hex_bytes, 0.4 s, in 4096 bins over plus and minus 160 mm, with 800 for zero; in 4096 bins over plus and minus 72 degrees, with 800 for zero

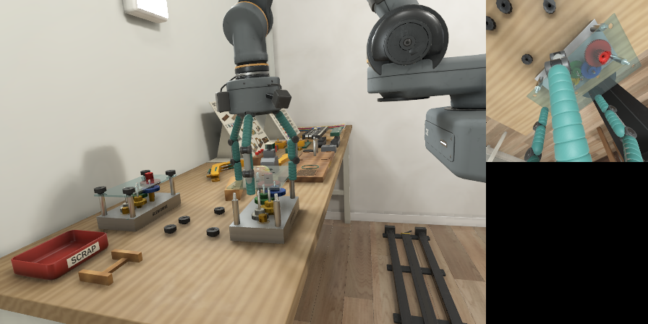R 22 163 615, 0 100 0, 31 0 95, 117. Base. Camera 1062, -2 19 98, 100 8 0

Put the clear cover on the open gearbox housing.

8008008418008008002A1800800800
